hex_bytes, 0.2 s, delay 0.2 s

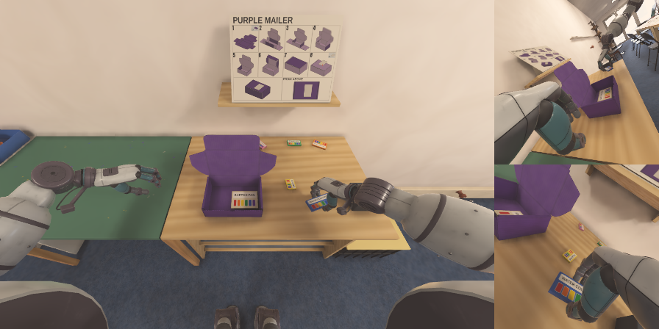R 318 671 358, 0 100 0, -35 0 94, 47, tips 21 21 153, 30 89 155, 6 89 154. L -376 566 359, 34 93 18, -82 38 -44, 35, tips 22 -30 153, 30 -86 154, 6 -86 154. Base. Head 0 50. Camera 1543, 0 77 64, 100 0 0

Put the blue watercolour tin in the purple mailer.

9E38EA75A8108078CABA3800800800800800800800800800800800800800800800B4E800800800800800800800800800800800800800800
